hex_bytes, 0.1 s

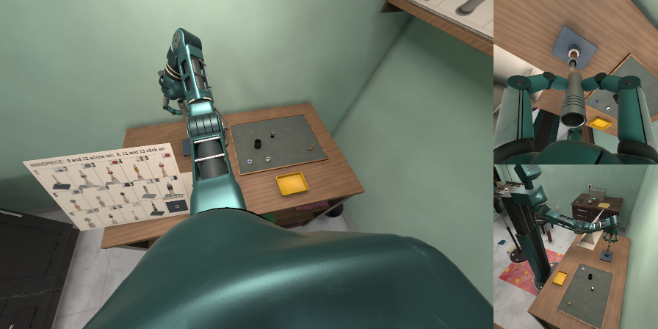R -241 459 515, -1 100 -1, 97 1 25, 22, tips 0 -21 137, 16 9 136, -16 9 136. Base. Camera 1494, 0 86 52, 100 0 0

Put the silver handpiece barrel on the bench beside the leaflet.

7E68A383E82980E8A7F3A800800800800800800800800800800800800
